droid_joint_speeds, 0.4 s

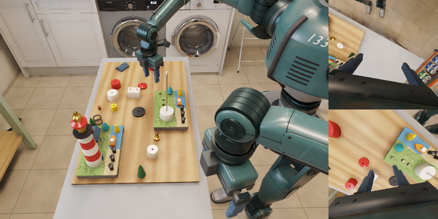R joints 95 66 -114 101 89 -73 4, 427 -362 975, -4 -2 -100, -51 86 1, 52. L joints 124 53 -118 111 -71 83 -128, 420 240 1148, 0 0 -100, 0 100 0, 110. Torso joints 505. Base. Camera 582 422 1595, -18 -67 -72, -96 27 -1

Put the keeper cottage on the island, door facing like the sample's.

[-0.15, -0.51, 0.07, -1.03, 0.47, -0.26, 0.58, 0.53, 0.00, 0.00, 0.00, 0.00, 0.00, 0.00, 0.00, 0.00, -0.001, 0.000, 0.000, 0.000]
